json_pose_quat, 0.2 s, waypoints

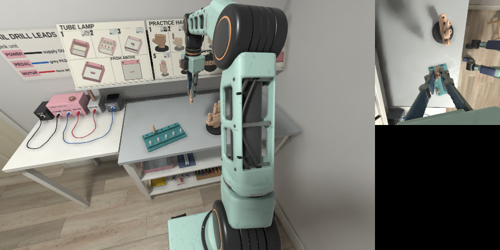R 595 -8 266, 0 1 -100, -95 -32 0, 17. Camera -1 121 662, 68 -12 -72, -18 -98 0
{"arm": {"position": [0.595, -0.008, 0.266], "rotation": [0.002, -0.813, 0.582, 0.002], "gripper": 0.017}}

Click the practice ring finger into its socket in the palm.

{"arm": {"position": [0.591, -0.054, 0.288], "rotation": [0.000, -0.813, 0.582, 0.003], "gripper": 0.000}}
